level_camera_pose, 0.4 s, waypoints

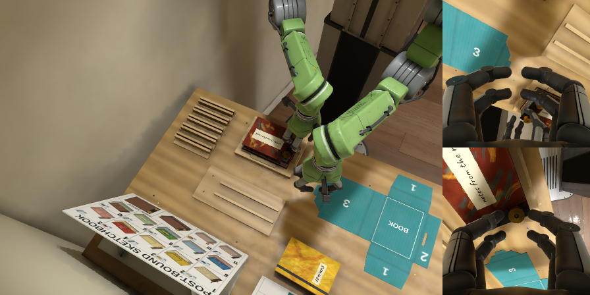R 159 944 497, 0 100 1, 77 0 63, 35, tips 19 -25 147, 18 25 147, -18 25 147, -18 -25 147. L 176 897 330, 0 100 0, -100 0 7, 12, tips 18 14 131, 18 -14 131, -18 -14 131, -18 14 131. Base. Camera 1014, -8 89 45, 100 9 0
R540736374500600501577500563035t500500500i500500500m500500500r500500500 L544724332500600500400500507012t500500500i500500500m500500500r500500500 B500500500

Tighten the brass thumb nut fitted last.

R541736377499600500511500599035
